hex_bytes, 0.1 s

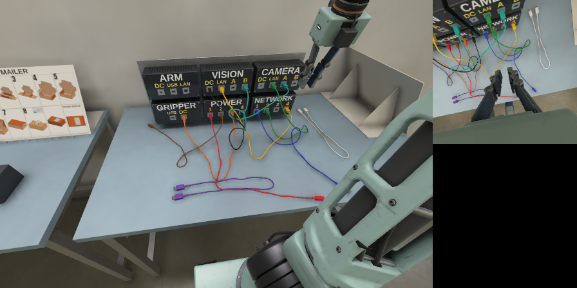R 283 248 524, -2 98 21, 99 -1 14, 18. Base. Head -8 45. Camera 558, 0 71 71, 100 0 0

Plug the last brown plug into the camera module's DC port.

81F7C57D280581B7E5DE9800800800800800
